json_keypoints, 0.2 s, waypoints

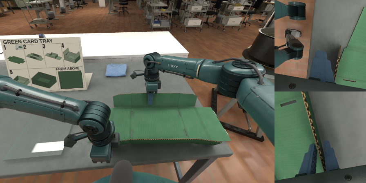R 542 -116 40, -21 2 -98, 97 -9 -21, 16. L 302 72 41, 0 0 -100, 100 -9 0, 0. Base. Head -6 41. Camera 113 -8 489, 75 -7 -66, -10 -100 0
{"right": {"points": [566.4, -118.4, 157.1, 524.3, -114.5, 43.4, 559.0, -117.6, 36.0]}, "left": {"points": [301.3, 72.4, 161.2, 311.5, 71.0, 41.3, 291.6, 72.9, 41.2]}, "base": [0.0, 0.0, 0.000], "head": [-0.099, 0.721]}

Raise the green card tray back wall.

{"right": {"points": [568.5, -117.5, 179.1, 510.1, -112.0, 68.6, 579.5, -118.3, 54.4]}, "left": {"points": [301.3, 72.2, 161.3, 311.8, 70.8, 41.3, 291.4, 72.7, 41.3]}, "base": [-0.1, 0.1, 0.000]}
